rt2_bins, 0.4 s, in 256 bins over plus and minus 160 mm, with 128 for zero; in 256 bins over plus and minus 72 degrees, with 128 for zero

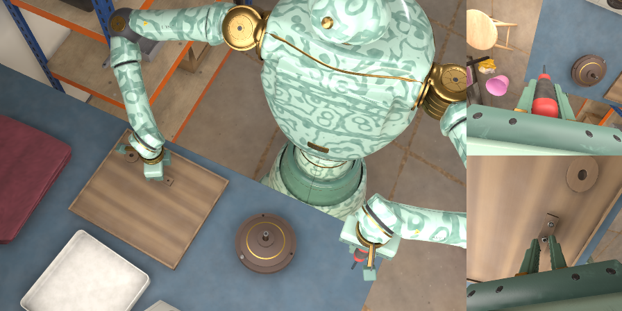R 338 -401 44, 0 0 -100, -89 -45 0, 18. L 432 185 322, 0 0 -100, 0 -100 0, 29. Base. Camera 855 114 1545, -39 -20 -90, -40 92 -4

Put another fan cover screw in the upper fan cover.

0 127 129 124 128 128 128 214 128 128 128 128 128 128 212 128 128 128
